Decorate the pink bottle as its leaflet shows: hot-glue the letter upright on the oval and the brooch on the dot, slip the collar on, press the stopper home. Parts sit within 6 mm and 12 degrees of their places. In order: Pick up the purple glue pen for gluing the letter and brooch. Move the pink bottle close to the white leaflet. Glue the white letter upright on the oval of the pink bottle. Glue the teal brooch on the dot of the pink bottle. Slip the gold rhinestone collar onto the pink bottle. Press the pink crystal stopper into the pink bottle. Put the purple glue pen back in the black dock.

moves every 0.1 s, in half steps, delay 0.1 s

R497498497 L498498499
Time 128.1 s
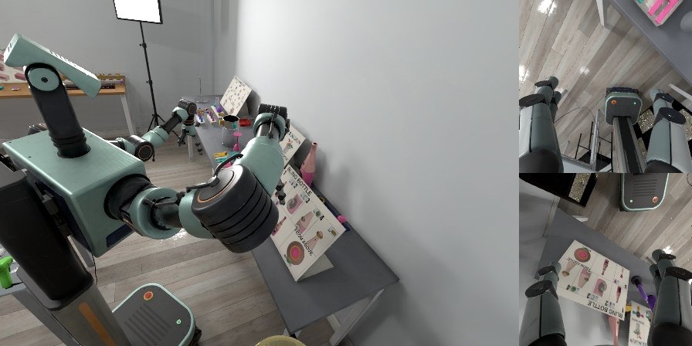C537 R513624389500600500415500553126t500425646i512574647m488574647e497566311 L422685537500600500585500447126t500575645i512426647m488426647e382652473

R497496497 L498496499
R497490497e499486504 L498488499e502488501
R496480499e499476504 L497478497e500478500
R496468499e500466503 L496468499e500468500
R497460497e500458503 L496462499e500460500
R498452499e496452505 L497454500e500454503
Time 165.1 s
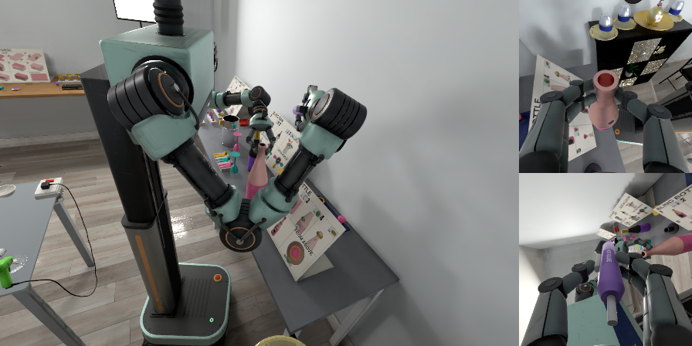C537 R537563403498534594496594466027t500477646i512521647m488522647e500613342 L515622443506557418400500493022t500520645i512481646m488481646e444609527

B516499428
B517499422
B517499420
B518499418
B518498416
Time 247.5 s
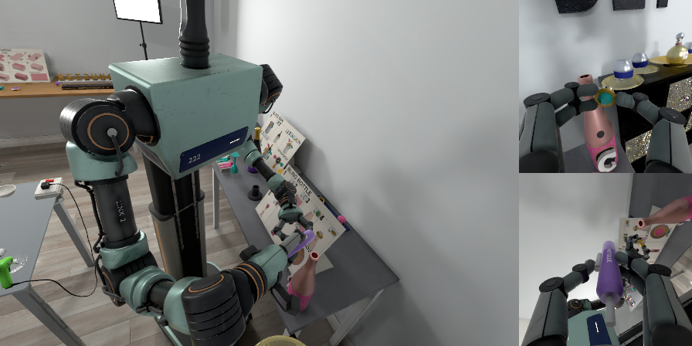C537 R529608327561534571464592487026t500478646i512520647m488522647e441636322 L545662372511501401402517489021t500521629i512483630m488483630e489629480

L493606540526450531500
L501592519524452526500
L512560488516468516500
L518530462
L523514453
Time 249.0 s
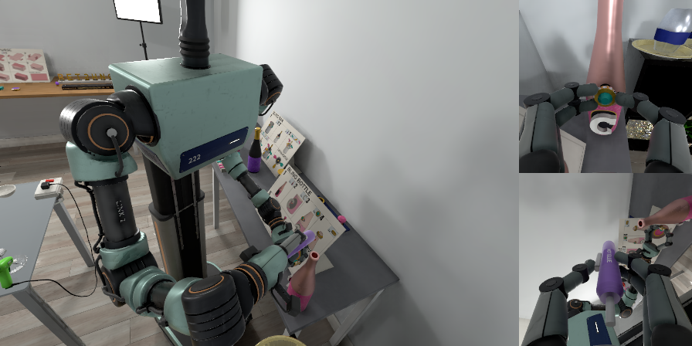C537 R529608327561534571464592487026t500478646i512520647m488522647e441636322 L552688366542524413410500457021t500521629i512483630m488483630e475632462

L504502489
L502502492
L502500492
hold
hold
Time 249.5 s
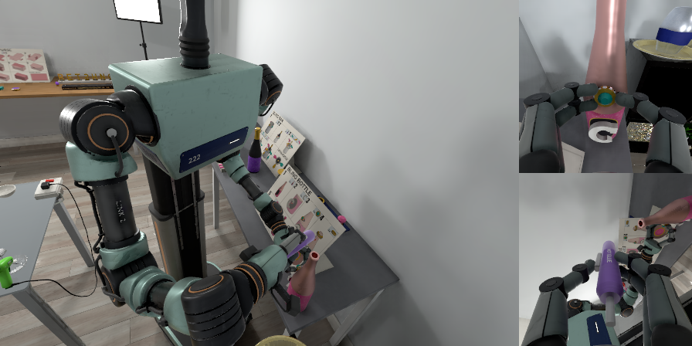C537 R528608327561534571464592487026t500478646i512520647m488522647e441636322 L554689363542525413410500457021t500521629i512483630m488483630e477634459

hold
L500500500
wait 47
Lt500498499m500501500
hold
hold
hold
hold
hold
hold
hold
hold
hold
hold
hold
hold
hold
hold
hold
hold
hold
hold
hold
hold
hold
hold
hold
hold
hold
hold
hold
hold
hold
hold
hold
hold
hold
hold
hold
hold
hold
L499498502
L497496505
L496496507
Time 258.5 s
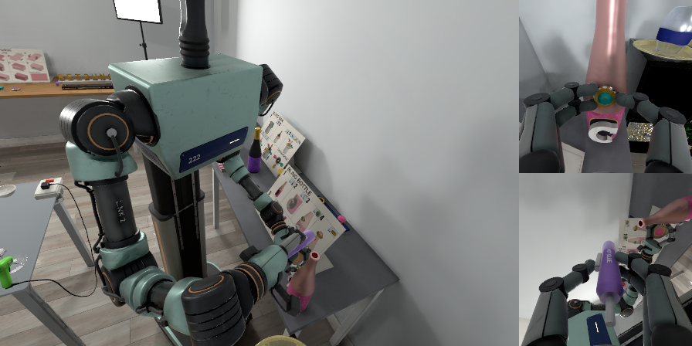C537 R528608327561534571464592487026t500478646i512520647m488522647e441636322 L554689363542525413410500457021t500521629i512483630m488483631e478634459

L496496507
hold
hold
hold
hold
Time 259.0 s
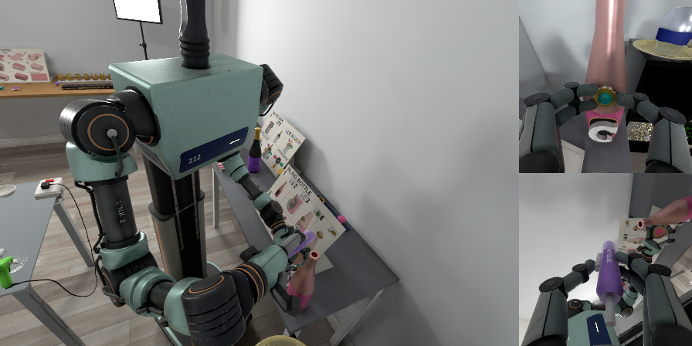C537 R529608327561534571464592487026t500478646i512520647m488522647e441636322 L553689364542525413410500457021t500521629i512482631m488482631e477633459

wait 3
L499498502t500499500i500501500
L500500500t500499500i500501500m500501500
Lt500502500i500498500m500498500
Lt500503500i500497500m500497500
Lt500504500i500495500m500495500
Lt500507500i500492500m500491500
Li500493500
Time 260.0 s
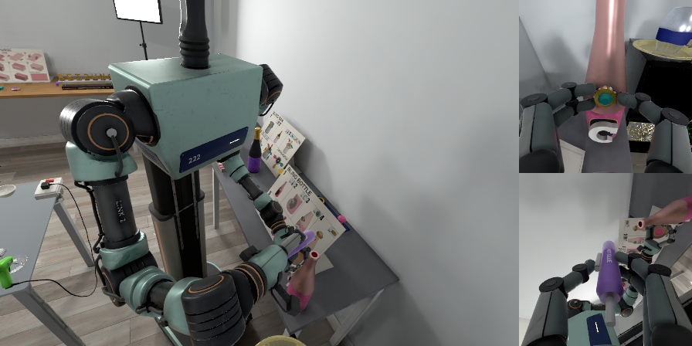C537 R529608327561534571464592487026t500478646i512520647m488522647e441636322 L553689364542525413410500457029t500524630i512479631m488479631e477634459

Lt500503500
hold
hold
L492494518
L485488538
L477484556
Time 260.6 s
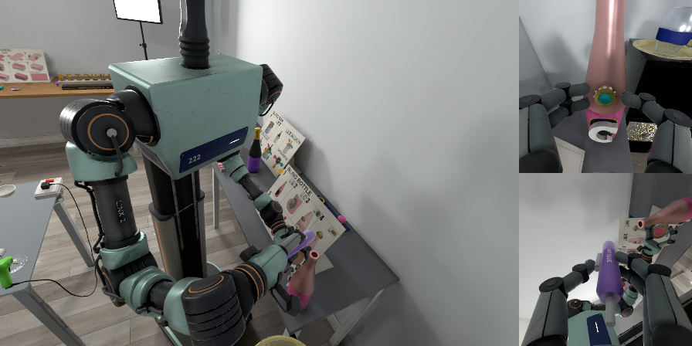C537 R529608327561534571464592487026t500478646i512520647m488522647e441636322 L553689364542525413410500457039t500529629i512473631m488472631e477633460

L479478560499504497500
L503458543500518488500
L535436520502534480500
L570424492511544469500
L593420471518546462500
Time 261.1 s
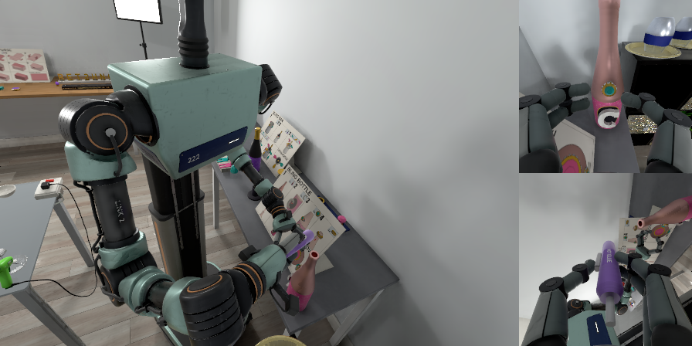C537 R528608327561534571464592487026t500478646i512520647m488522647e441636322 L552680375533523408405507468039t500529630i512473631m488472631e481629476

L606424462521534459500
L607430463520522461500
L607434467515510470500
L608434470512500484500
L610438474509490501500
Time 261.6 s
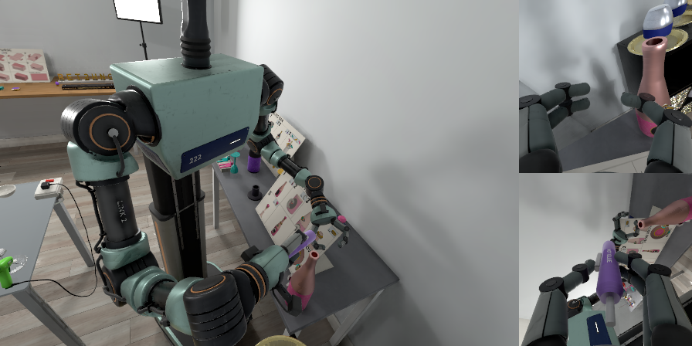C537 R529608327561534571464592487026t500478646i512520647m488522647e441636322 L578662367515532406408540499039t500529630i512473631m488472631e515632480

L614440476505484515500
L619440479505480524500
L614442483504476528500
L616438484503472530500
L608440489503470527500
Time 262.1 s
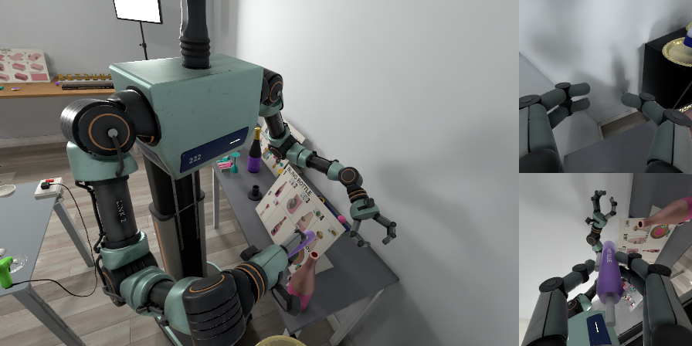C537 R529608327561534571464592487026t500478646i512520647m488522647e441636322 L609647362523540411405529488039t500529630i512473631m488472631e539630470

L598440495504472521500
L587442502505474515500
L560454507505480507500
L538466510503486502500
L518478508
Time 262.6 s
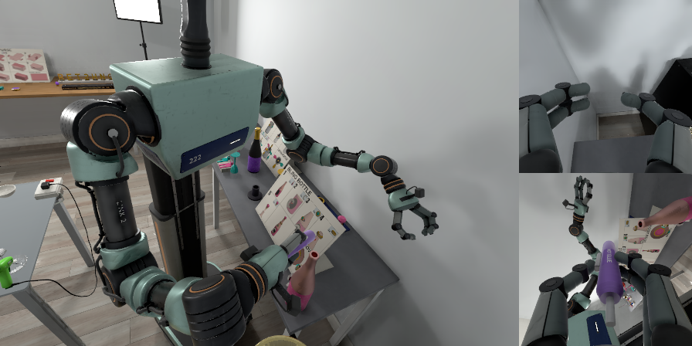C537 R529608327561534571464592487026t500478646i512520647m488522647e441636322 L633633361534547419406513468039t500529630i512473631m488472631e555624459

L505490503500496500500
hold
hold
hold
hold
